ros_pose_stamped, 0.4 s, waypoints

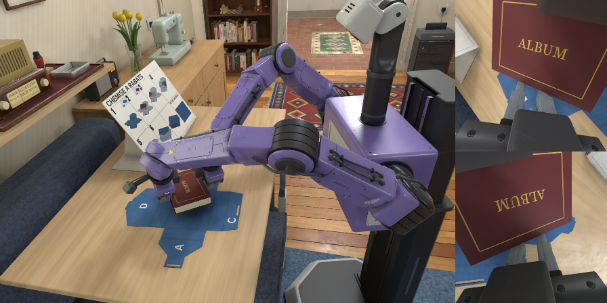R 508 -34 53, 17 -44 -88, 31 -83 47, 22. L 638 14 57, 16 -44 -88, -30 83 -47, 22. Base. Camera 427 788 685, 1 -84 -54, -100 3 -7
right_pose: {position: {x: 0.5083, y: -0.0339, z: 0.0535}, orientation: {x: 0.955, y: 0.173, z: 0.043, w: 0.239}}
right_gripper: {position: 0.0222}
left_pose: {position: {x: 0.6377, y: 0.0142, z: 0.0572}, orientation: {x: -0.169, y: 0.956, z: -0.238, w: 0.043}}
left_gripper: {position: 0.0221}
base: {forward: 0.0000, left: 0.0000, turn_left: 0.000}

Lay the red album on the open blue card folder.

right_pose: {position: {x: 0.5119, y: -0.0336, z: 0.0554}, orientation: {x: 0.955, y: 0.171, z: 0.049, w: 0.238}}
left_pose: {position: {x: 0.6330, y: 0.0113, z: 0.0573}, orientation: {x: -0.167, y: 0.956, z: -0.240, w: 0.034}}
left_gripper: {position: 0.0220}
base: {forward: 0.0000, left: 0.0000, turn_left: 0.034}
